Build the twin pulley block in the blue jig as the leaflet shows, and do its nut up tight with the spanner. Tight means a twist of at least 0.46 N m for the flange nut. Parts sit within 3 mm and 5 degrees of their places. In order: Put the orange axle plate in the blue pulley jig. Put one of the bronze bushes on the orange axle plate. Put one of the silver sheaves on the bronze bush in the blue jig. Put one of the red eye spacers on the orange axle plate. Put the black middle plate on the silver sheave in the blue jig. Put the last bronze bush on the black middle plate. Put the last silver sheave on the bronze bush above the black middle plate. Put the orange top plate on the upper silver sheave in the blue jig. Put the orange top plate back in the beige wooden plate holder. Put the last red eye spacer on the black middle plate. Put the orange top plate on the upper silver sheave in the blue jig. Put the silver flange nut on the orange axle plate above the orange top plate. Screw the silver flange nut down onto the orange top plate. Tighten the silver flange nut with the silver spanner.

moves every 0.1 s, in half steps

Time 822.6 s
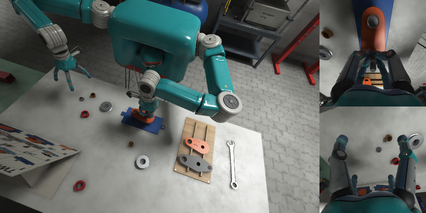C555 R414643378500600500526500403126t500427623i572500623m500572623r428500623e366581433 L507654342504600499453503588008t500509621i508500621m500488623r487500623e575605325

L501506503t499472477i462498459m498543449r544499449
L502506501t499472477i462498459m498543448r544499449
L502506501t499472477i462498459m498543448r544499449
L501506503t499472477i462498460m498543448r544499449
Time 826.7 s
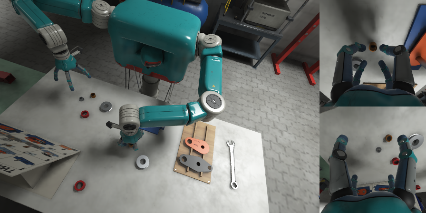C555 R414643379500600500526500403126t500427623i572500623m500572623r428500623e366581433 L490664310500600500450500587046t500529623i529500623m500470623r470500623e561608326

L489542505
L496536502
L501528503
L502518501
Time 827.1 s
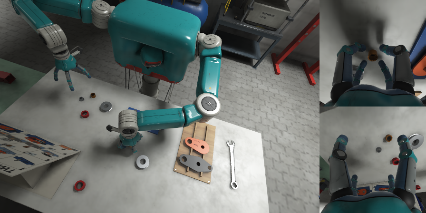C555 R414643379500600500526500403126t500427623i572500623m500572623r428500623e366581433 L489672310500600500450500587046t500529623i529500623m500470623r470500623e559612327

L500506500
hold
L501496503
hold
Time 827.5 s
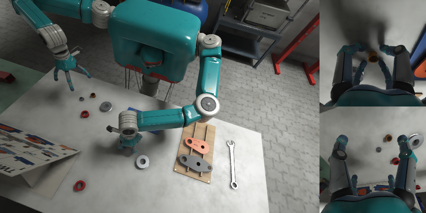C555 R414643379500600500526500403126t500427623i572500623m500572623r428500623e366581433 L489672310500600500450500587046t500529623i529500623m500470623r470500623e559613327

hold
hold
Lt500492500i492500500m500507500r507500500
Lt500488500i489500500m500511500r511500500
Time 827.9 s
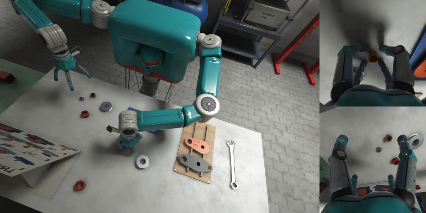C555 R414643379500600500526500403126t500427623i572500623m500572623r428500623e366581433 L489672310500600500450500587040t500526623i526500623m500473623r473500623e559613327

Lt500488500i489500500m500511500r511500500
Lt500494500i490500500m500511500r511500500
Lt500495500i495500500m500505500r505500500
Li495500500m500505500r505500500
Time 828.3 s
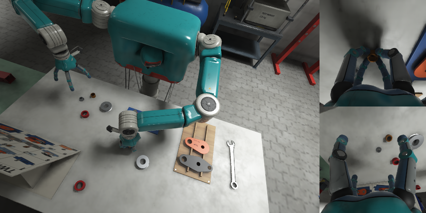C555 R414643379500600500526500403126t500427623i572500623m500572623r428500623e366581433 L489672310500600500450500587021t500517624i517500623m500482624r482500623e559613327

Lt500496499i496500498m500505498r504500498
Lt500492496i488500494m500512494r512500494
Lt500487492i482500489m500519489r519500489
Lt500491495i488500493m500513493r513500493
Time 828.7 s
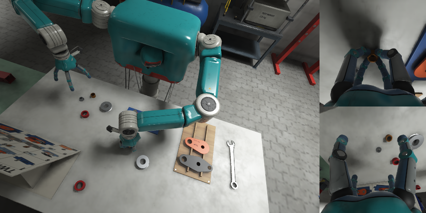C555 R414643378500600500526500403126t500427623i572500623m500572623r428500623e366581433 L489672310500600500450500587018t500515623i515500622m500484623r484500623e559613327

hold
hold
L502476501
L504452501
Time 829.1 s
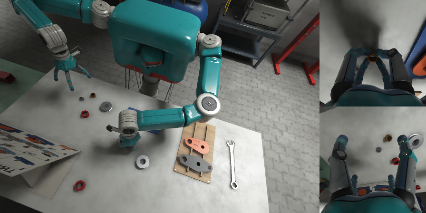C555 R414643378500600500526500403126t500427623i572500623m500572623r428500623e366581433 L489669310500600500450500587018t500515623i515500622m500484623r484500622e560612327

L505428503
L507414507
L514410519500502500500
L521416534
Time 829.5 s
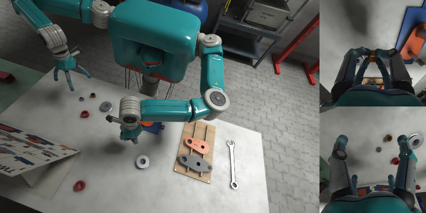C555 R414643378500600500526500403126t500427623i572500623m500572623r428500623e366581433 L492652313500600500451500587018t500515623i515500622m500484623r484500622e562603325

L529430554500502500500
L537446569500504500500t500491495m500514493r513500493
L543470578e541496497
L544486584t500490494i486500493m500515492r515500492e540508498
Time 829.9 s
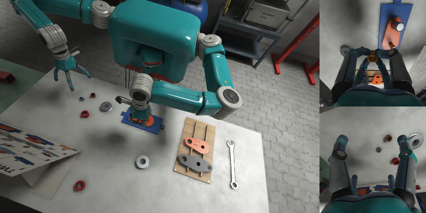C555 R414643379500600500526501403126t500427623i572500623m500572623r428500623e366581433 L500643328499600499453500588018t500515622i515500622m500484623r484500622e571599324

L544496584501502498500t500488494i484500492m500517491r517500492
L541502579i483500491m500518490r517500491
L529520554t500490495i486499493m500515492r515499493
L515530525t500492496i489499495m500512494r512499494
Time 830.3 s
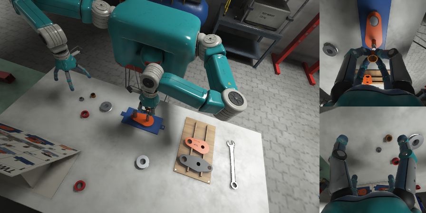C555 R414643379500600500526500403126t500427623i572500623m500572623r428500623e366581433 L507646342500600499453501588018t500515622i515500622m500484622r484500622e576601325

L504522508
L501506503i489499495r512499494
Li489499495r512499494
Li489499495r512499494
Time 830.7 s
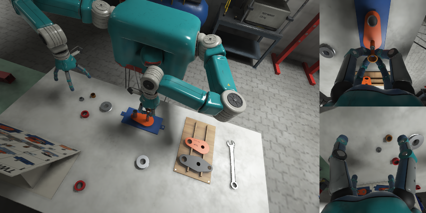C555 R414643379500600500526500403126t500427623i572500623m500572623r428500623e366581433 L507648342500600500453500589018t500515622i516500622m500484622r484500622e577603325

hold
hold
L500502500
L500506500
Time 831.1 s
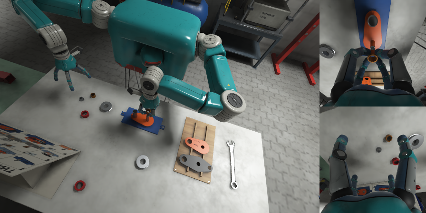C555 R414643379500600500526500403126t500427623i572500623m500572623r428500623e366581433 L507649342500600500453500589018t500515622i516500622m500484622r484500622e577603325

L500510500
L499512502499502502500
L501512503
L501512503
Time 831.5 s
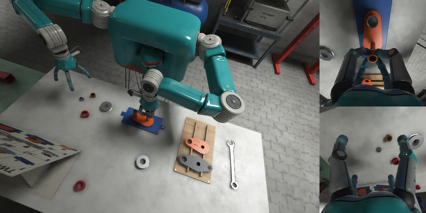C555 R414643379500600500526500403126t500427623i572500623m500572623r428500623e366581433 L507652342500600499454500589018t500515622i516500622m500484622r484500622e577605325

L500514500
L500516500
L501516503
L501516503
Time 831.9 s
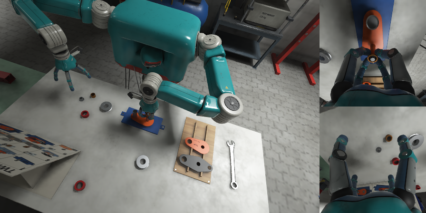C555 R414643379500600500526500403126t500427623i572500623m500572623r428500623e366581433 L507657342500600499454500589018t500515622i516500622m500484622r484500622e577608325

L500516500
L500518500
L502520501
L502522501
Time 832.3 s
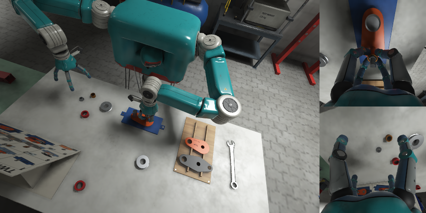C555 R414643378500600500526500403126t500427623i572500623m500572623r428500623e366581433 L507662342500600499454500589018t500515622i516500622m500484622r484500622e578610326

L502522501
L502520501
L502514501
L502508501i489499495r512499495
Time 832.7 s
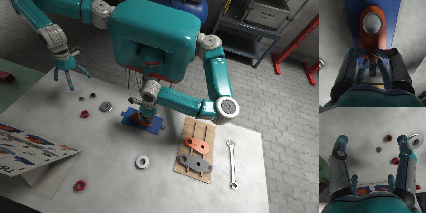C555 R414643378500600500526500403126t500427623i572500623m500572623r428500623e366581433 L507666342499600499454500589018t500515622i516500622m500484622r484500622e578613326

L500502500i489499495r512499495
L500500500i489499495r512499495
Li489499495r512499494
Li489499495r512499494
